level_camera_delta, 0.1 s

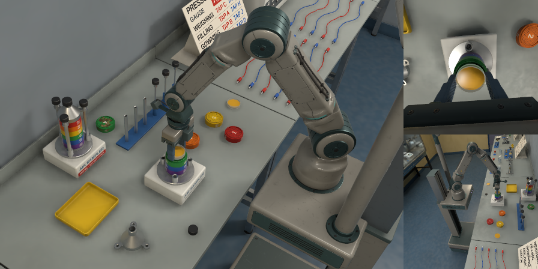R 10 1092 1003, 0 100 0, 52 0 86, 54. Base. Camera 1249, 6 71 70, 100 -8 0

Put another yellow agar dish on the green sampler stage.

R500505500500500500492 B500500500
